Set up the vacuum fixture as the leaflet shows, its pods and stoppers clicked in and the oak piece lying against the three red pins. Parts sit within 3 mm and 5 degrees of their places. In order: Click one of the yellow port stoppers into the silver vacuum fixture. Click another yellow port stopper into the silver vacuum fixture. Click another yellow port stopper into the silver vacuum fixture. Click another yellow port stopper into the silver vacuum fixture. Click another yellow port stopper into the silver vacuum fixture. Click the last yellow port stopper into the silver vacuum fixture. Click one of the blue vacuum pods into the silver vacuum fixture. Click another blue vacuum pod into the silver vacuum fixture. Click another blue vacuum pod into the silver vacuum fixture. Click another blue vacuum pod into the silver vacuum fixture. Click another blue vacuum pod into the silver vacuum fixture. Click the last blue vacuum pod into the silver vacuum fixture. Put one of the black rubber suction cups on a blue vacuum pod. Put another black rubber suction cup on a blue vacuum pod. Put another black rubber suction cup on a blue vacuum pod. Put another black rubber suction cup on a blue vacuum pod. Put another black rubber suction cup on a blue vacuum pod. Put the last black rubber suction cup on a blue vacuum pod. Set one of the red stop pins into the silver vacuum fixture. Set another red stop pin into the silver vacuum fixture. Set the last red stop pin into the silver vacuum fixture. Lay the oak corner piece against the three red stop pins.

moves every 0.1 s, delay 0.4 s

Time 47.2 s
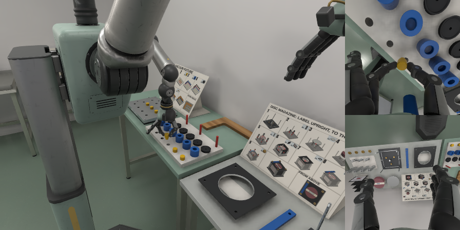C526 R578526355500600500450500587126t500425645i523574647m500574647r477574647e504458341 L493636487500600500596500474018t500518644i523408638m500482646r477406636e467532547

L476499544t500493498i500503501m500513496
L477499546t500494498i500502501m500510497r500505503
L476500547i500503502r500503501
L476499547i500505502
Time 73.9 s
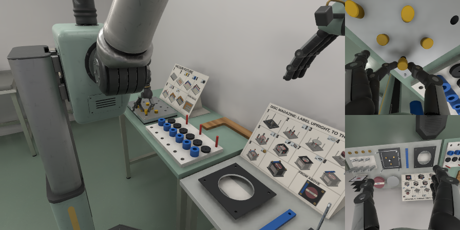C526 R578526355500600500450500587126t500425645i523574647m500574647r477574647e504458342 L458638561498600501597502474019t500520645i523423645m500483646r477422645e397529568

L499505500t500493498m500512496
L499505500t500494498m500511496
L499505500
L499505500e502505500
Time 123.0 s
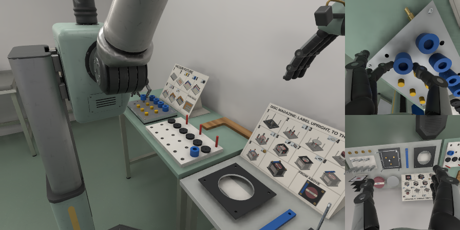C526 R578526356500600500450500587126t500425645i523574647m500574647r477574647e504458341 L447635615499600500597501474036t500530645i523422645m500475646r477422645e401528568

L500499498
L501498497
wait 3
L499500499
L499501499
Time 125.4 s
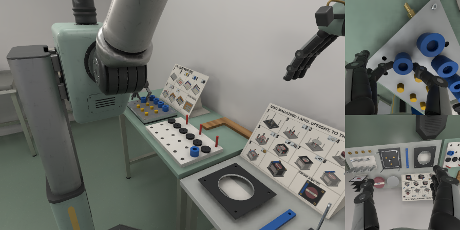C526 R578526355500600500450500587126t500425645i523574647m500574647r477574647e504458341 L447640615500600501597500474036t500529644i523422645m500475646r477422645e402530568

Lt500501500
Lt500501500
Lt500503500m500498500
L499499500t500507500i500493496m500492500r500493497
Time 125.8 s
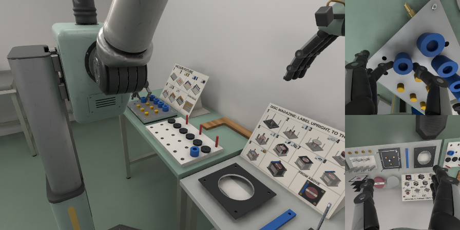C526 R578526355500600500450500587126t500425645i523574647m500574647r477574647e504458341 L447640615500600501597500474038t500530644i523422645m500474646r477422645e402530568

L499492499t500509500i500486492m500490500r500486492
L501484496t500506500i500486492m500494500r500483490
L506480487t500502500i500487491r500485489
L512481475t500499500i500488491r500490492
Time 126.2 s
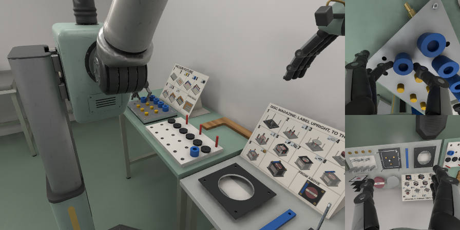C526 R578526356500600500450500587126t500425645i523574647m500574647r477574647e504458341 L447640615500600500597500474042t500532644i523422645m500472646r477421645e402531568

L518486463i500491493r500494495
L524493454i500494495r500496497
L526498451
L526500450r500499499
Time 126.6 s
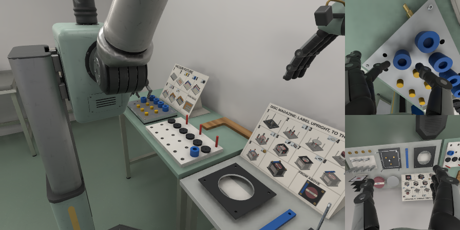C526 R578526356500600500450500587126t500425645i523574647m500574647r477574647e504457341 L448636614500600501597500474056t500539644i523409638m500465646r477406637e399529568

L525500450i500499499
L524499450
Re502501501 L525499449r500498498e522497502
L524499451499500500500e526496502
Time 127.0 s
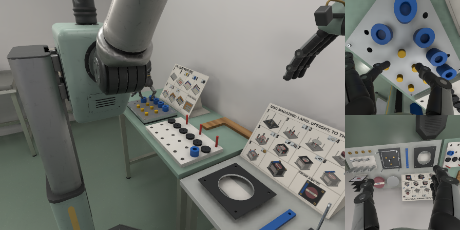C526 R578526355500600500450500587126t500425645i523574647m500574647r477574647e504457341 L458632595500600501597500474055t500538644i523399630m500465646r477398629e397528568

L525499451e530498501
L525499449
L526499449
L526499450
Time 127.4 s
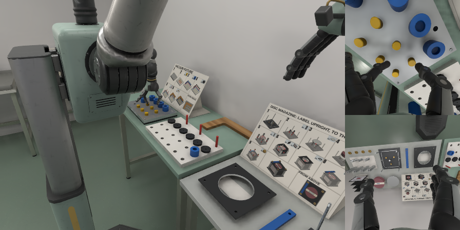C526 R578526356500600500450500587126t500425645i523574647m500574647r477574647e504458341 L469632573500600501597500474055t500538644i523398629m500465646r477400631e403527568

L525498449
L524498449e544501492
L524499450e547500488
L525499450e548502485
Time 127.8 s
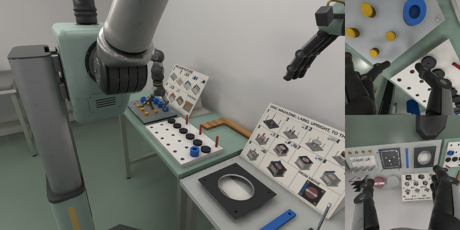C526 R578526355500600500450500587126t500425645i523574647m500574647r477574647e504458341 L480632551500600501597500474055t500538644i523398629m500465646r477400631e417527568

L525499450e548503481
L524500451
L525499451
L524499451
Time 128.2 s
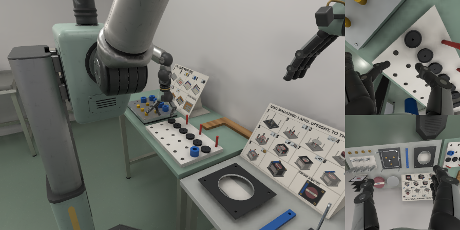C526 R578526355500600500450500587126t500425645i523574647m500574647r477574647e504458341 L491631529500600500597500474055t500538644i523398629m500465646r477400631e436528565

L525498451
L525499451e542496464
L525499452e542490460
L525499452e537495459
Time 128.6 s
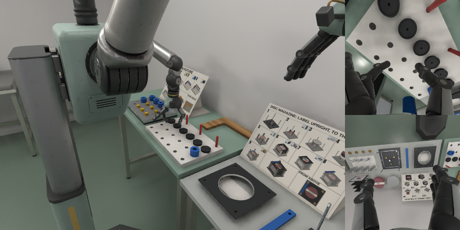C526 R578526355500600500450500587126t500425645i523574647m500574647r477574647e504458341 L503631507500600500597501474055t500538644i523398629m500465646r477400631e457530555

Re503499501 L524500453
L522501454
L520503458
L515508468
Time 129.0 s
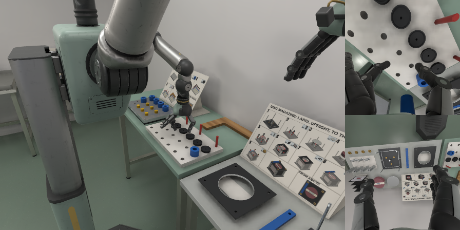C526 R578526355500600500450500587126t500425645i523574647m500574647r477574647e504458342 L514631486500600500597501474055t500538644i523398629m500465646r477400631e475529539

L509510481
L503511492
L500507498
hold
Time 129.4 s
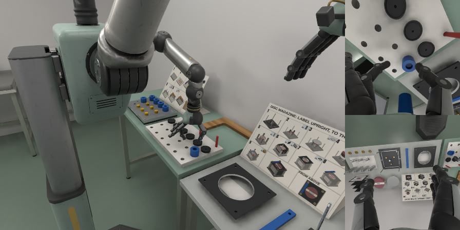C526 R578526355500600500450500587126t500425645i523574647m500574647r477574647e504458341 L525632466499600500597501474055t500538644i523398629m500465646r477400631e487530521

hold
hold
hold
hold
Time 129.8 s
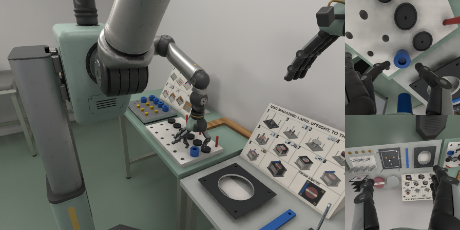C526 R578526355500600500450500587126t500425645i523574647m500574647r477574647e504458341 L528636460499600500597501474055t500538644i523398629m500465646r477400631e490533515

L498500502
hold
hold
L498499501
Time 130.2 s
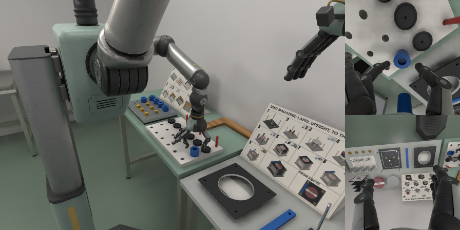C526 R578526355500600500450500587126t500425645i523574647m500574647r477574647e504458341 L528636460500600500597500474055t500538644i523398629m500465646r477400631e490533515

hold
hold
L498506500
L497512500
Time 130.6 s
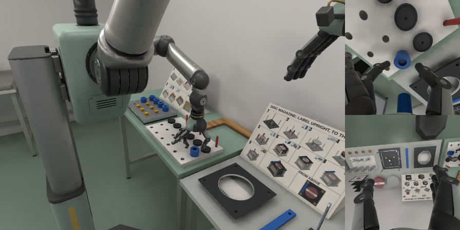C526 R578526355500600500450500587126t500425645i523574647m500574647r477574647e504458341 L527637461500600500597500474055t500538644i523398629m500465646r477400631e490534515

L497512500
L498508500t500499500m500502500r500498498
L499505500t500495500m500505500
L499502500
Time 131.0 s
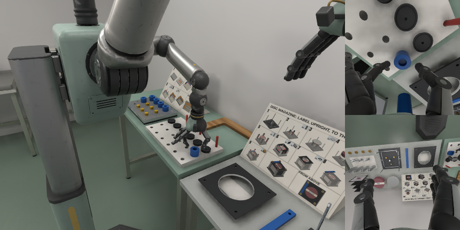C526 R578526355500600500450500587126t500425645i523574647m500574647r477574647e504458341 L527638461500600500597500474055t500538644i523398629m500465646r477400631e490534515

Lm500505500
Lt500496500m500505500
Lt500496500m500505500
Lt500496500m500505500
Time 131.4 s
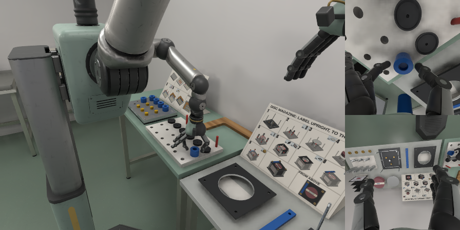C526 R578526355500600500450500587126t500425645i523574647m500574647r477574647e504458341 L527642461500600500597500474054t500537644i523398629m500465647r477400631e490537515

Lt500496500m500505500
Lt500498500m500503499
L499493500t500493499i500503503m500512497r500499499
L498485501t500487497i500505504m500520493r500503502
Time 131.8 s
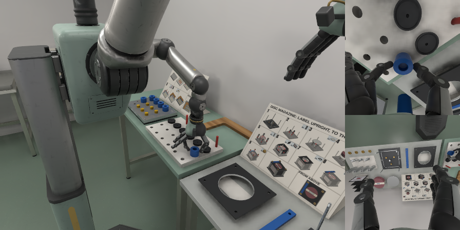C526 R578526355500600500450500587126t500425645i523574647m500574647r477574647e504458341 L527642460500600500597500474041t500532644i523398629m500473647r477400632e490537515

L495477505t500485496i500506505m500523492r500506504
L490475512t500484496i500506505m500523492r500506505
L482480526i500506505r500503503
L474491539i500507505r500501501
L471496545i500507504r500502501
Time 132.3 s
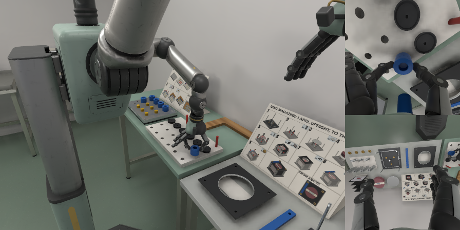C526 R578526355500600500450500587126t500425645i523574647m500574647r477574647e504458341 L527639460500600500597500474037t500530645i523400631m500475646r477402633e490535515

L469498547i500507504
L469498546i500507504
L469497545i500507504r500503502
L469497544i500507504r500504503
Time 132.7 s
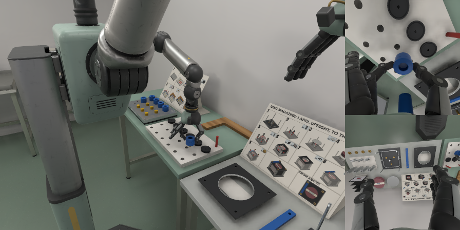C526 R578526355500600500450500587126t500425645i523574647m500574647r477574647e504458341 L520632471500600500597500474036t500530645i523407637m500475646r477409639e484530527

L469498545i500507503r500504502e460493532
L469498545r500501500e457492530
L469497546r500498498e454494527
L469497545e452496524
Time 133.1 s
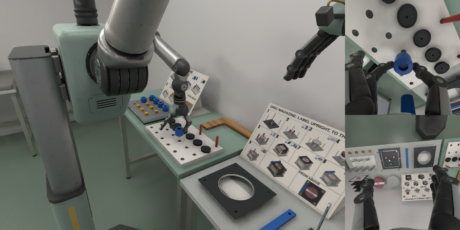C526 R578526355500600500450500587126t500425645i523574647m500574647r477574647e504458341 L508631491500600500597500474036t500530645i523416642m500475646r477412640e469528545

L470497545e452496520
L470498544e451497517
L468498546e448498514
L469497545e449498510
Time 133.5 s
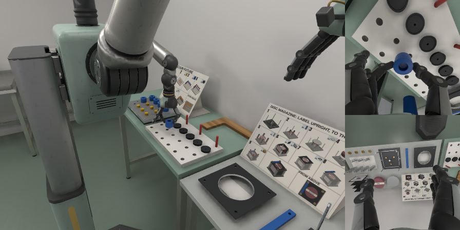C526 R578526355500600500450500587126t500425645i523574647m500574647r477574647e504458342 L494630511500600500597500474036t500530645i523423645m500475646r477418644e450525559

L469497545e451499506
L469497545
L469497545
L470497544
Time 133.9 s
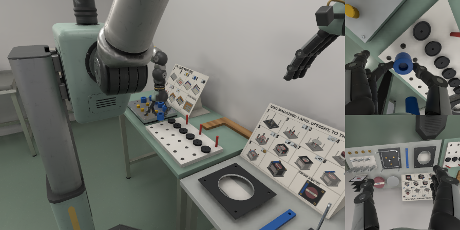C526 R578526355500600500450500587126t500425645i523574647m500574647r477574647e504458341 L481629531500600500597500474036t500530645i523423645m500475646r477417644e427524567

L470497544
L470498543
L471497544
L470497545
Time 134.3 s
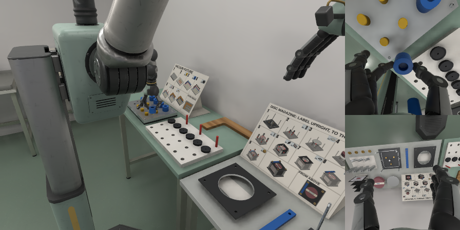C526 R578526355500600500450500587126t500425645i523574647m500574647r477574647e504458341 L468628551500600500597500474036t500530645i523423645m500475646r477417644e404524568

L470498545
L470499543
L470500543
L472502542
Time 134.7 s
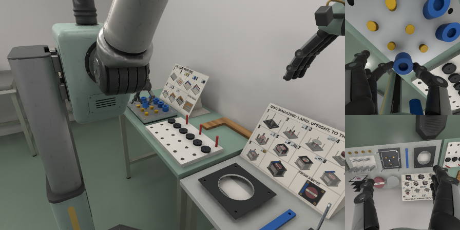C526 R578526355500600500450500587126t500425645i523574647m500574647r477574647e504458341 L455628570500600500597500474036t500530645i523423645m500475646r477417644e388527566

L474505539
L478509532
L484512524
L491512513
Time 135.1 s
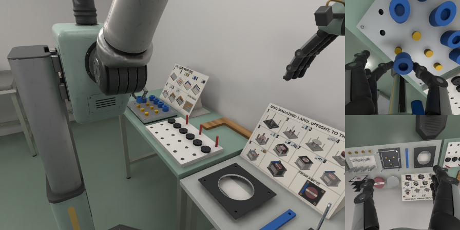C526 R578526356500600500450500587126t500425645i523574647m500574647r477574647e504458341 L442628590500600499597500474036t500530645i523423645m500475646r477417644e380528563

L496510505
L498505500501500500500
hold
hold
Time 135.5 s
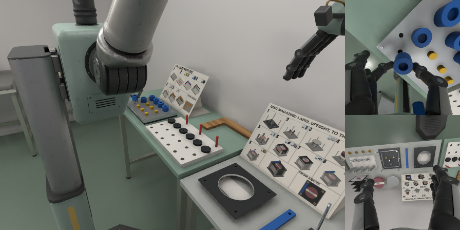C526 R578526356500600500450500587126t500425645i523574647m500574647r477574647e504458341 L433632605500600499597500474036t500530645i523423645m500475646r477417644e381529564

hold
hold
hold
L500499498
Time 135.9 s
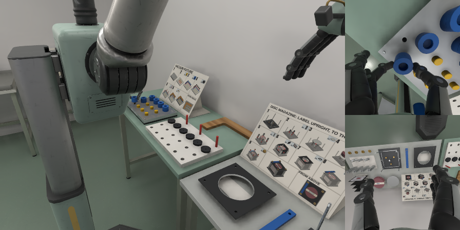C526 R578526356500600500450500587126t500425645i523574647m500574647r477574647e504458341 L432635606500600500597500474036t500530645i523423645m500475646r477417644e381530564

L501499498
hold
hold
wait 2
L498499499
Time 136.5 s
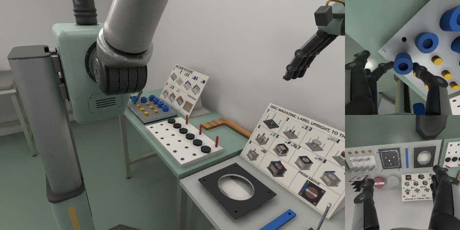C526 R578526356500600500450500587126t500425645i523574647m500574647r477574647e504458341 L432635606500600500597500474036t500530645i523423645m500475646r477417644e381530564

L498501499
L498503499
L499504499
L500504499
L499505499
L499505499
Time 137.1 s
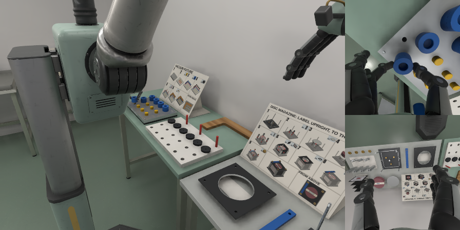C526 R578526356500600500450500587126t500425645i523574647m500574647r477574647e504458341 L432636606500600500597500474036t500530645i523423645m500475646r477417644e381530564

L499504499
L499504499
L499504499
L499504499
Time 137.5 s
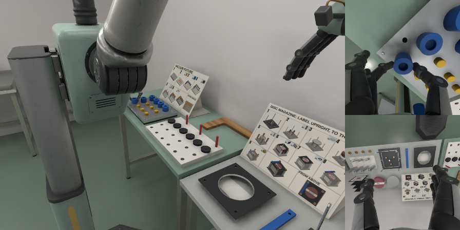C526 R578526356500600500450500587126t500425645i523574647m500574647r477574647e504458341 L432638606500600500597500474036t500530645i523423645m500475646r477417644e382530564

L499505499
hold
hold
hold
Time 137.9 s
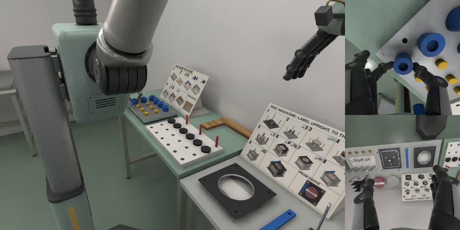C526 R578526355500600500450500587126t500425645i523574647m500574647r477574647e504458341 L432640606500600500597500474036t500530645i523423645m500475646r477417644e383531564

L498503499t500492498m500511497r500497498
L498501499t500501500m500501500r500499500
Lm500499500
hold
Lt500501500
Lt500501500i500498499m500499500
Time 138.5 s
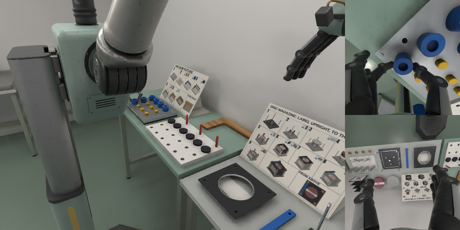C526 R578526355500600500450500587126t500425645i523574647m500574647r477574647e504458341 L432640606500600500597500474037t500530645i523423645m500475646r477417644e383531565

Lt500505500i500493497m500494500r500495497
L499498499t500508500i500484492m500490500r500489493
L500492499t500509500i500485492m500492500r500491494
L502485498t500504500i500487491m500496500r500489492
L507479492t500500501i500490493r500494495
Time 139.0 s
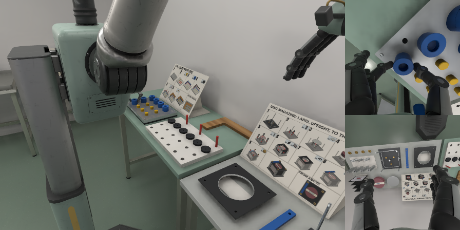C526 R578526356500600500450500587126t500425645i523574647m500574647r477574647e504458341 L432640606500600500597500474041t500532645i523422645m500473646r477416643e383531564

L514476484t500498500i500492493
L525482474r500496497
L535490466t500501500i500497497m500497500
Re502501501 L539496463r500495495e521495507
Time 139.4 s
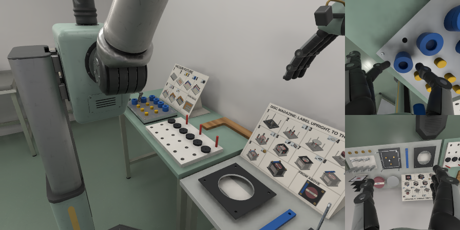C526 R578526356500600500450500587126t500425645i523574647m500574647r477574647e504458341 L432638606500600500597500474056t500539645i523408637m500465646r477408638e382530564

L539498462r500496497e525494507
L539498462r500496496e528495507
L539499462r500493494e531496507
L539499462r500496496e535497506
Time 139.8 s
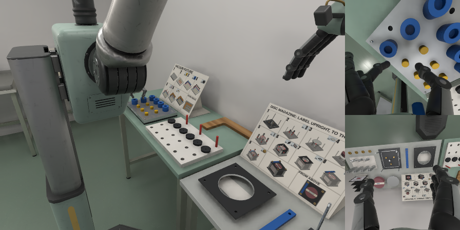C526 R578526355500600500450500587126t500425645i523574647m500574647r477574647e504458341 L442630596500600501597500474056t500538645i523399630m500464646r477404635e383529564

L538499463r500496496e537497505
L538499464e539498503
L538500463e542499501
L537502464e543500499
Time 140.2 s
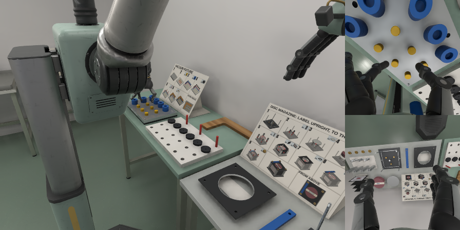C526 R578526356500600500450500587126t500425645i523574647m500574647r477574647e504458341 L460630580500600501597500474059t500539645i523398629m500462646r477402633e395527567

L538504464
L537506464
L534509465
L529513471
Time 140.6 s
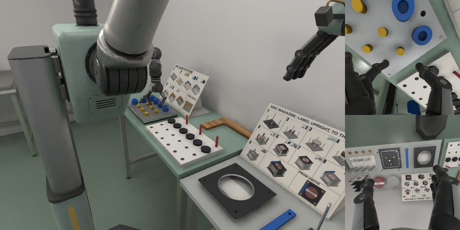C526 R578526355500600500450500587126t500425645i523574647m500574647r477574647e504458341 L477630564500600501597501474059t500539645i523398629m500462646r477398629e411526569

L521517479
L511516489
L504514495499500499500
L499508499
